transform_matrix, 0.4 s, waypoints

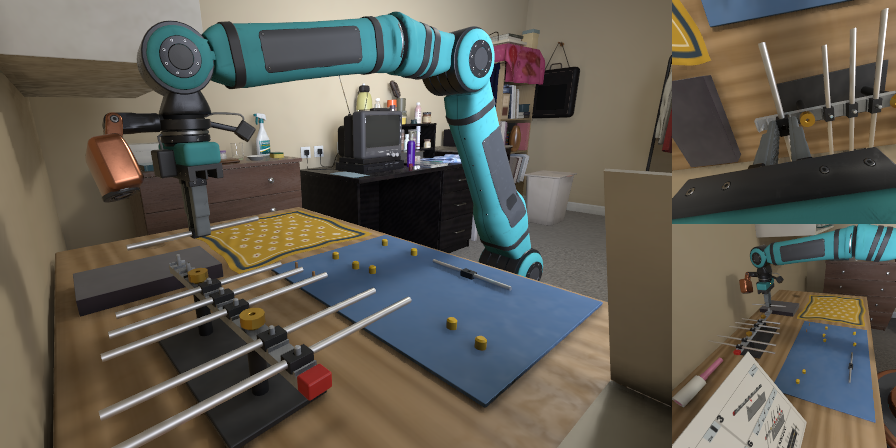R 840 -277 163, 0 0 -100, 18 98 0, 15. Base. Camera 1112 200 303, -75 -60 -27, -62 79 -3
matrix: -0.984 0.176 -0.005 0.840 0.176 0.984 0.003 -0.277 0.005 0.002 -1.000 0.163; gripper: 0.015
base: 0.000 0.000 0.000

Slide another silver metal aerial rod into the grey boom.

matrix: -0.982 0.190 0.000 0.862 0.190 0.982 0.000 -0.284 0.000 0.000 -1.000 0.136; gripper: 0.000
